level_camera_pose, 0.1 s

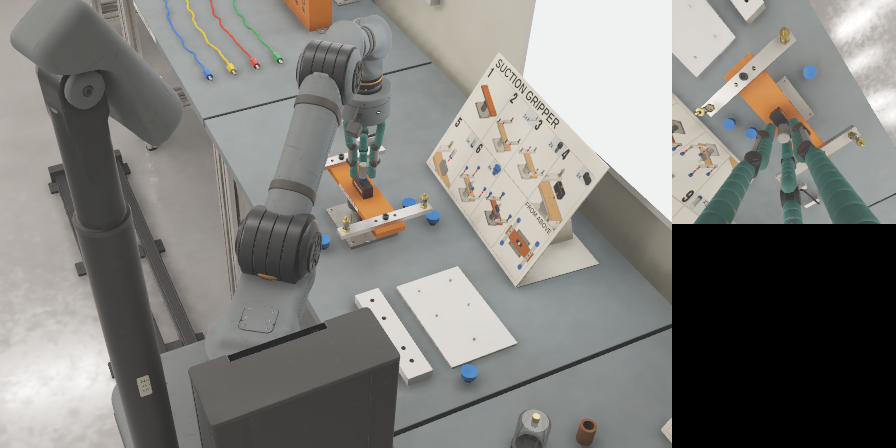R 59 1121 1395, 0 100 0, -88 0 -47, 26. Base. Camera 1273, 0 67 74, 100 0 0
R515780599500600500412500453026 B500500500

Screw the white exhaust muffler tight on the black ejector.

R515780599500600500445500417026
